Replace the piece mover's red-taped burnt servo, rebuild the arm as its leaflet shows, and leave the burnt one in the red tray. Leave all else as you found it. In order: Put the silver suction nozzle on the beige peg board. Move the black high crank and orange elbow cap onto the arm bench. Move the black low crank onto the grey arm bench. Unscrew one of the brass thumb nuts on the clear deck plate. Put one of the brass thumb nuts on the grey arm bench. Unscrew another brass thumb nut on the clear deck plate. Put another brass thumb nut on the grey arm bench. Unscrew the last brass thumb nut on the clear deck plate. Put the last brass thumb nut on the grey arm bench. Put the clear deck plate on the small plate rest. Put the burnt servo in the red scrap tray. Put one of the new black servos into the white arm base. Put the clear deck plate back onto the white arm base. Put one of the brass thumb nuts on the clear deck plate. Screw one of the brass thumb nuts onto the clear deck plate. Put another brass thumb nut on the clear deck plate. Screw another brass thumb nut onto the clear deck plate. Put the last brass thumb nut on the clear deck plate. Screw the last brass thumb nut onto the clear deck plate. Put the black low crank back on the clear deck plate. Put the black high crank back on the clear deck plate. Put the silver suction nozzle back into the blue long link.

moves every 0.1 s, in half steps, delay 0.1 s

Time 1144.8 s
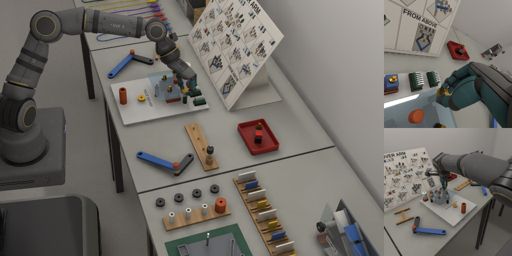C544 R498766564501600501579500439011t513526604i518549604m503549604e397714569

R502500498498554500500
R502500496500538500500
hold
hold
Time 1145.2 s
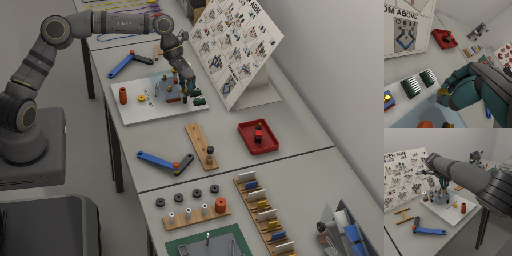C544 R498766564501600500558500418011t513526604i518549604m503550605e403721572

hold
hold
R500500498
hold
hold
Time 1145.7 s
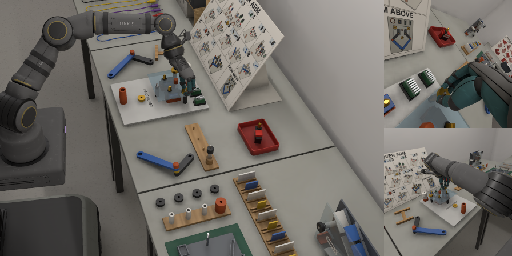C544 R498766564501600501555500416011t513526604i518550604m503550605e404722572

Rm501495498
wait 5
Rt501509498i500497499m500497499
Rt500501500i500499500m500499500
Rt500499500i500501500m500501500
Rt500499500i500502500m500502500
Rt500498500i500502500m500503500
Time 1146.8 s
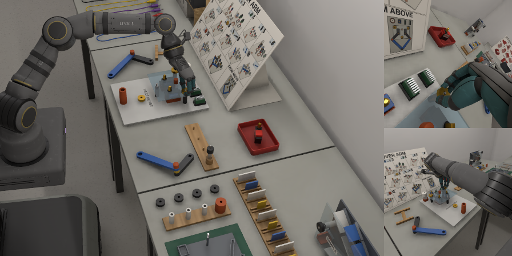C544 R498766564501600500555500416014t513524605i518551605m504550605e403722572

Rt500498500i500503500m500503500
Rt500492499i500508500m500510500
Rt500492499i500510500m500511500
Rt500493500
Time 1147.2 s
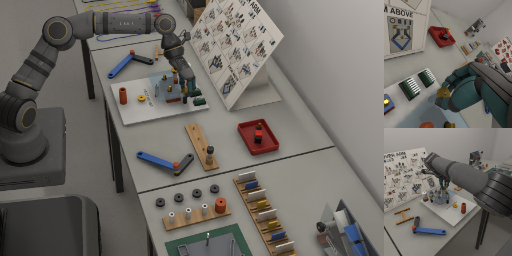C544 R498766564501600500555500416028t513518604i518558605m504559605e404722572

Ri500505500
hold
hold
R500494498
R500486498
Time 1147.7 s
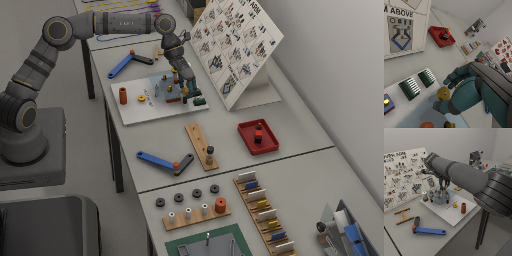C544 R498766564501600500555500416036t513515604i518563605m504564605e404722572

R500480498500492500500
R500478498500476500500
R500482498500454500500
R500488498500428500500
